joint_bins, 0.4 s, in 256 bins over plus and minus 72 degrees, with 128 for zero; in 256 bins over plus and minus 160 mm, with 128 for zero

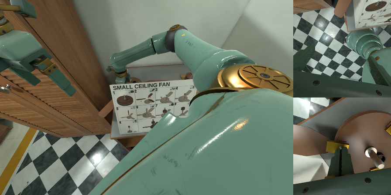R joints 90 41 -110 84 111 -79 30, 516 -268 890, 0 0 -100, 59 -81 0, 2. L joints 120 12 -89 92 154 -117 58, 404 -4 1208, 0 0 -100, -89 -46 0, 110. Torso joints 368. Base. Head -46 54. Camera 105 -52 1395, 41 -42 -81, -72 -70 0

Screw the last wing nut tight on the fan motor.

130 127 125 128 129 130 167 0 128 128 128 128 128 128 128 255 128 128 128 128 128 128
